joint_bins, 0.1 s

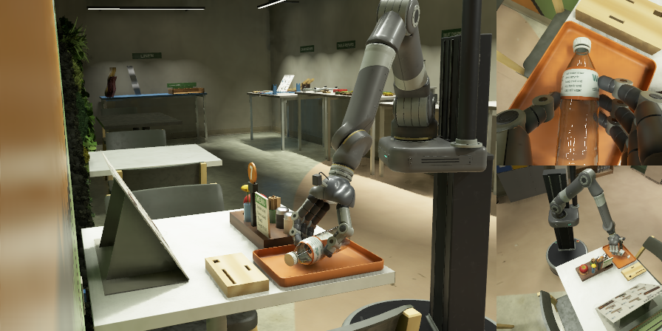R joints -68 39 -11 113 1 -3 104, 412 533 781, 35 40 -85, 75 -66 0, 52, tips 0 -38 175, 30 34 177, 0 37 178, -30 35 178. Torso joints 679. Base. Camera 482 1779 1214, 7 -98 -18, -100 -7 -3

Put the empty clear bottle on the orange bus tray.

128 129 128 128 129 127 129 61 128 128 128 128 128 128 128 128 128 128 128 128 128 128 128 128
